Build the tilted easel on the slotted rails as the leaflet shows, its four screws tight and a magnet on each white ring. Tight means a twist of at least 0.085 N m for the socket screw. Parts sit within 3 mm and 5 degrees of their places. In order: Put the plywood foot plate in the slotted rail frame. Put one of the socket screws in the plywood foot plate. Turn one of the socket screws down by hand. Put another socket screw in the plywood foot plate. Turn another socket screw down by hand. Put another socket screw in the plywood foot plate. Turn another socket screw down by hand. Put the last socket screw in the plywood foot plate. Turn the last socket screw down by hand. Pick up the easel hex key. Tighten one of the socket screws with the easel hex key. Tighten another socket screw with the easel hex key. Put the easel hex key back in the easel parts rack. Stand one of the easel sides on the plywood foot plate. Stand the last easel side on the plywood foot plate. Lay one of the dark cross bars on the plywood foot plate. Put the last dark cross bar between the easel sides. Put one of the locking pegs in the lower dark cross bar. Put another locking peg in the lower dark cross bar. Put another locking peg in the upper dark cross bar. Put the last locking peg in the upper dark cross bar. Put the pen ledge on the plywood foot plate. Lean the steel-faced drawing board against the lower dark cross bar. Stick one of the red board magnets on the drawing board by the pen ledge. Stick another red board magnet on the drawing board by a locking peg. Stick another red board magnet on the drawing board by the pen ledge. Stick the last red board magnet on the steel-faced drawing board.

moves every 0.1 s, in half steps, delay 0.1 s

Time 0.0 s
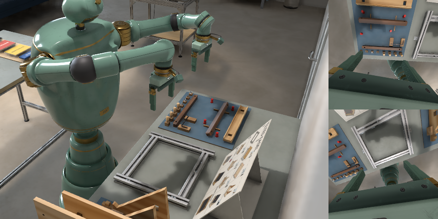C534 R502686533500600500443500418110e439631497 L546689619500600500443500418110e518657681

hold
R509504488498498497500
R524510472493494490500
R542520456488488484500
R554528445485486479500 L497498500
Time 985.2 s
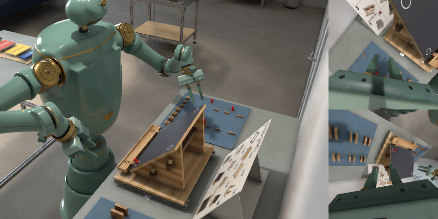C534 R449684457544583534478473594032e357656458 L544711577533583455406533490029e506710654

hold
L497500500
hold
L505502506500498500500
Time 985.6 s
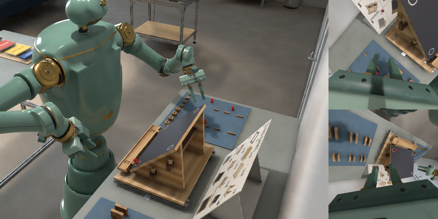C534 R449684457544583534478473594032e357656458 L545712577534583455406532489029e505710655

L529514529498490504500e489508508
L552528553496480508500
L566534568496476511500e475510523
L568534569496476511500
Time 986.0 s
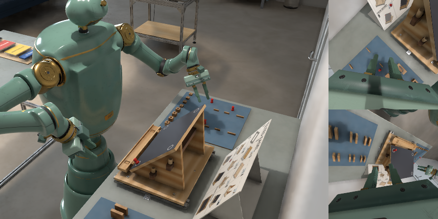C534 R449684457544583534478473594032e357656458 L550715583534583456406529482029e503712658

L567536567494476509500
L567538567494476509500e486508508
L567536567494476509500
L566534566494476509500
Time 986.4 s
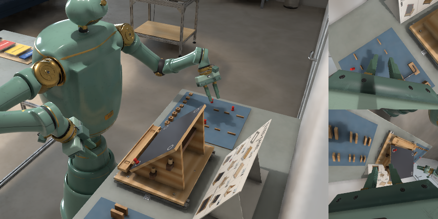C534 R449684457544583534478473594032e357655458 L567723599535584459409519463029e499713661

L564536567494474509500e503500498
L566536568494474509500
L566536566494476509500
L565534561496476508500
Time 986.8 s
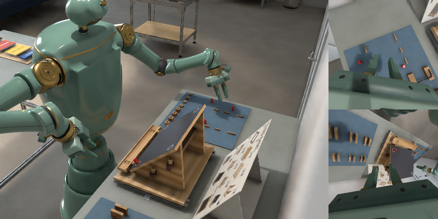C534 R449684457544583534478473594032e357656458 L581731613536585461416510446029e500713661

L551536552496480505500
L538536541498486504500
L529536533498488504500
L528536531498488504500
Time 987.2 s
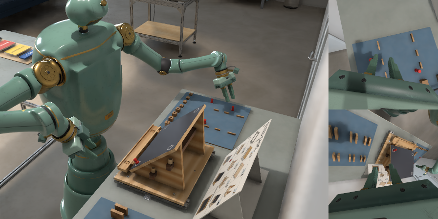C534 R449684457544583534478473594032e357656458 L591739623536586463423505436029e503710659

L528538531498488504500e511498484
L527536530497488502500
L521528522498490501500
L515516516498494501500
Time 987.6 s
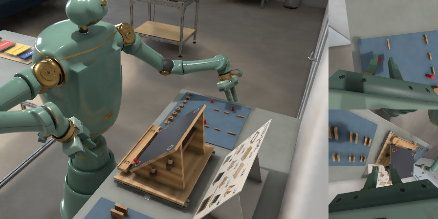C534 R449684457544583534478473594032e357656458 L597748630536586464429501430029e506709657

L506508508
hold
hold
hold
hold
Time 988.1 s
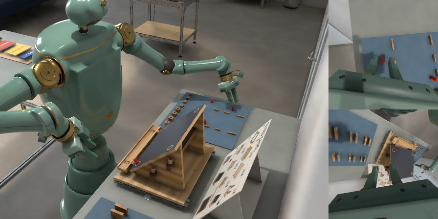C534 R449684457544583534478473594032e357656458 L598749631536586464430500429029e507708656

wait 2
L500502500
L500506500
L500510500
L500510500
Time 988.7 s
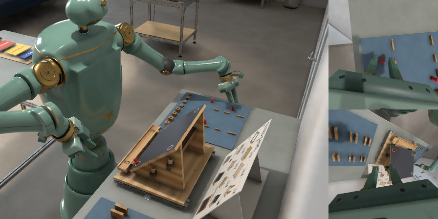C534 R449684457544583534478473594032e357656458 L599750631536586465430500429029e507709656

L498510501
L497510500
L497512500
L500512500
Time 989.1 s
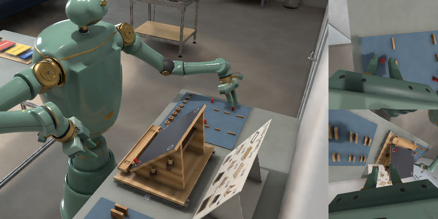C534 R449684457544583534478473594032e357656458 L598752631536586464430500429029e507709655

L500512500
L500510500
L497512500
L497512500501500502500
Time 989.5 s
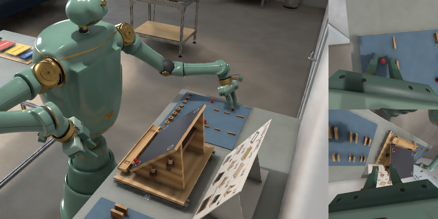C534 R449684457544583534478473594032e357656458 L598755631536586465430500429029e507709655

L497510500
L500506500
L500504500
hold
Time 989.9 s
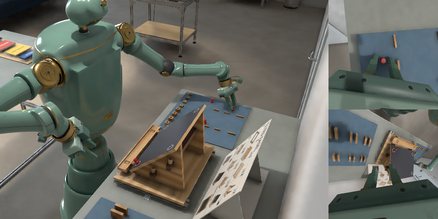C534 R449684457544583534478473594032e357656458 L598757631536587465430500429029e507710654

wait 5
L500498500500500500495
hold
L500500500500500500495
L498500501
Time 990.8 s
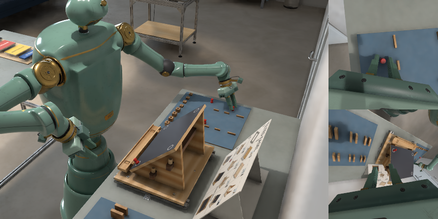C534 R449684457544583534478473594032e357656458 L598757631536587465430500429024e507710654

L498500501500500500495
hold
L500498500500500500495
hold
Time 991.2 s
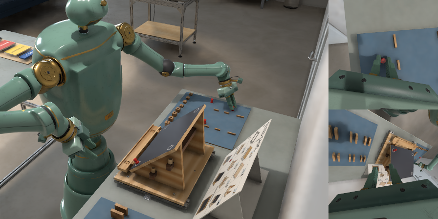C534 R449684457544583534478473594032e357656458 L598757631536587465430500429015e507710654

L500498500500500500496
hold
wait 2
L500486500
L499468498
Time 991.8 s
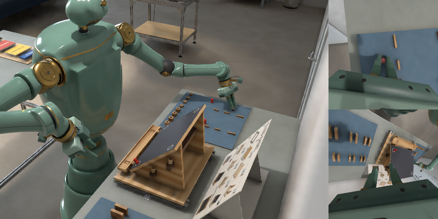C534 R449684457544583534478473594032e357656458 L598757631535587465430500429012e507710654

L497454500
L494446499500500497500
L479442478501506494500
L459444455501514492500
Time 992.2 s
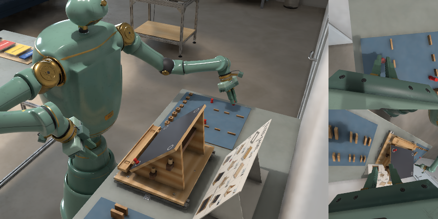C534 R449684457544583534478473594032e357656458 L597747630537586466430502429012e506709656

L447444442503518490500
L445442439503520490500e478516507
L445442439503520490500
L446442438501520492500
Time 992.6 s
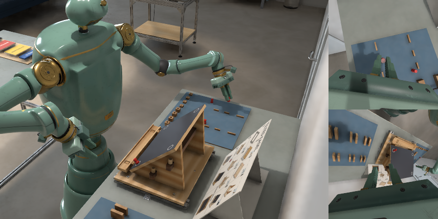C534 R449684457544583534478473594032e357656458 L587735618539584463422509438012e501712660

L444442437501520492500
L445442439503520490500e498500501
L445442439502520489500
L445440436502518489500
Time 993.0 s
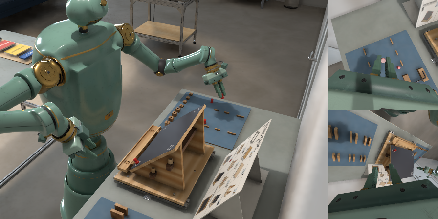C534 R449684457544583534478473594032e357656458 L575722606540582459415517450012e499713661

L447444432503520490500
L451448427503520490500e523490481
L452450426502520489500
L451450427503520488500
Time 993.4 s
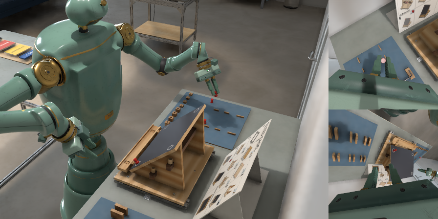C534 R449684457544583534478473594032e357656458 L564711591541579455411525462012e503711659

L450450430503520488500e532484469
L449448428502520489500
L449446428502520489500e537476455
L450444430503520490500
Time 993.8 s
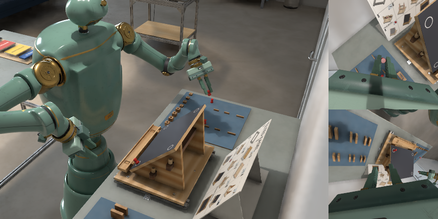C534 R449684457544583534478473594032e357656458 L553700576542577452409534475012e509707653

L450444430504520489500e538466447
L453448430503520488500
L450456425502522489500
L450468430502520489500e521480437
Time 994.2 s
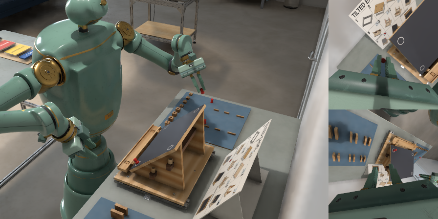C534 R449684457544583534478473594032e357655458 L543689561541575448410542489012e517700641

L468482457501512492500
hold
L498498501
hold
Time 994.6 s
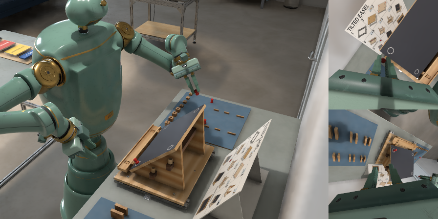C534 R449684457544583534478473594032e357656458 L537686553541573445411546496012e520697633

L496500495500502500500
L481502467502512496500
L464504437503520490500e490512443
L452504421503524488500
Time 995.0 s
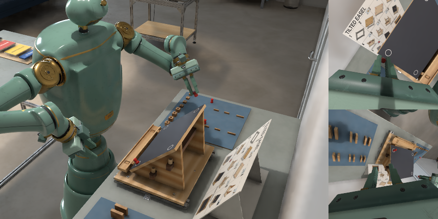C534 R449684457544583534478473594032e357656458 L535686549539573444412548502012e520698631

L448502417504524485500e483512423
L450504415504524485500
L451506417502524486500
L448506417502524486500e471508434
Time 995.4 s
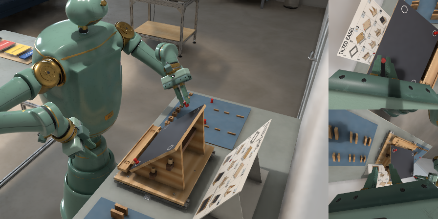C534 R449684457544583534478473594032e357656458 L524688531536571440419556519012e516700615

L444504417502524483500
L442504418502524483500
L445504419502524486500
L453506423502522489500
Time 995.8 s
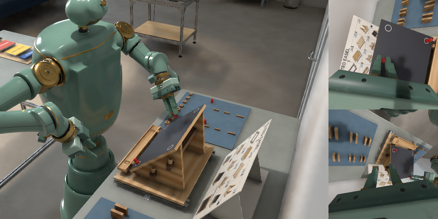C534 R449684457544583534478473594032e357656458 L512689513533569435431564533012e511700601

L460510430502520489500
L476514441501514492500
L490516453499508496500
L499516458498506497500
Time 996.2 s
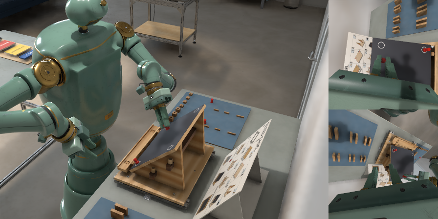C534 R449684457544583534478473594032e357656458 L505692499529568433440568543012e507697592

L499516458499504496500
L499516458500504497500
L500516460500504497500
L503512470499504498500
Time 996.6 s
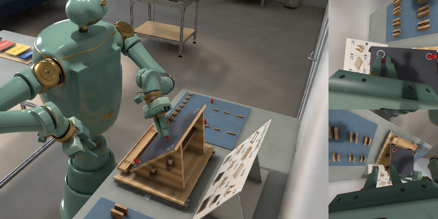C534 R449684457544583534478473594032e357656458 L505695490529568432443569545012e504695587

L503508480
hold
L502500499500500500500
hold
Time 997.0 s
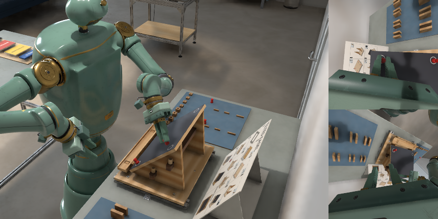C534 R449684457544583534478473594032e357656458 L505697486528567431444570546012e503694585

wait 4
L500500500
L502502496
L505504494
L507504492
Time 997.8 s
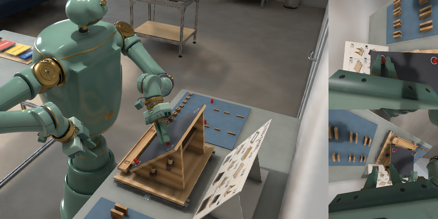C534 R449684457544583534478473594032e357656458 L506697485528567431444569545012e503694585

L508504494
hold
hold
hold
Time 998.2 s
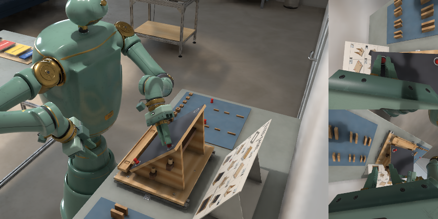C534 R449684457544583534478473594032e357656458 L507698484528567431444570545012e503694585

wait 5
L500500500
L502502499
L502502499
L502502499
L502500499
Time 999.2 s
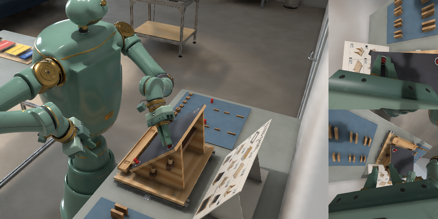C534 R449684457544583534478473594032e357656458 L507698484528567432444569546013e503694585

L500498503
hold
hold
hold
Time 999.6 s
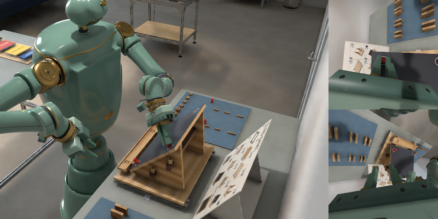C534 R449684457544583534478473594032e357656458 L507698484528567432444569545012e503694585

hold
hold
L500500500
L498502501
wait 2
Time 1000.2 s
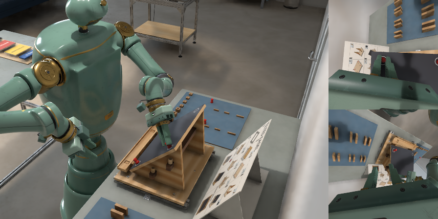C534 R449684457544583534478473594032e357656458 L507699484528567431444570545012e503694585

L500502500
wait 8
L503500500
hold
L503498500
hold
hold
hold
hold
hold
hold
hold
L501500502
hold
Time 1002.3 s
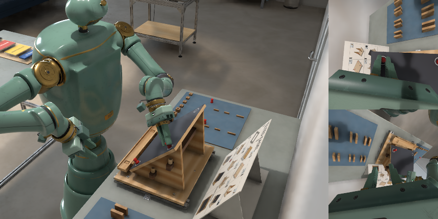C534 R449684457544583534478473594032e357656458 L507699484528567431444569545012e503694585

hold
L500500500500500500517
hold
L500500500
hold
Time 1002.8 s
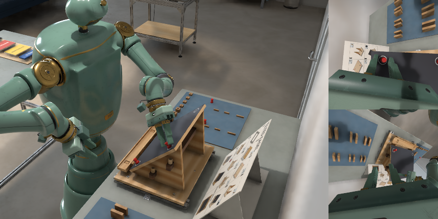C534 R449684457544583534478473594032e357656458 L508699484528567431444569545029e503694585

hold
L494490505
L484482509
L477474509
L476472515
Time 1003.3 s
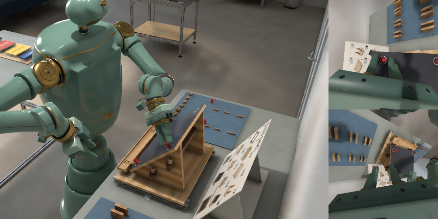C534 R449684457544583534478473594032e357656458 L506697485528567431444569545029e503694585

L493474538500498503500
L512480560502494506500
L528486579502492509500
L536490588502492509500
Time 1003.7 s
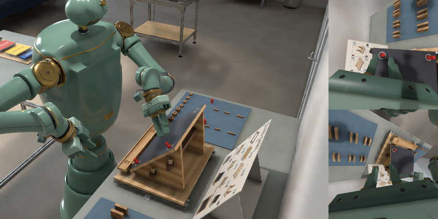C534 R449684457544583534478473594032e357656458 L504692492528568432442568545029e505695587

L540492590503492510500
L541490589501492512500
L540492590501490512500
L539496593501490512500e527506570
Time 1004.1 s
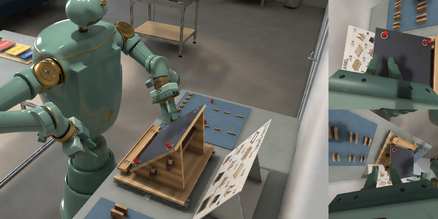C534 R449684457544583534478473594032e357656458 L512690511527570434435564541029e512698600

L540498590502490513500
L542502586502488513500
L543504588502488513500e517498577
L542504591504488515500
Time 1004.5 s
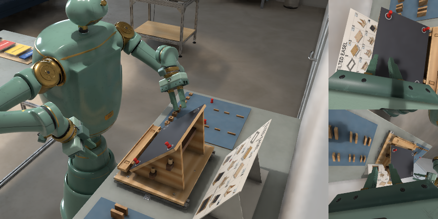C534 R449684457544583534478473594032e357656458 L521689529525573436427558536029e517699616

L539502593504488515500
L536502593502488513500e507492587
L536502593502488513500
L536506593502488513500
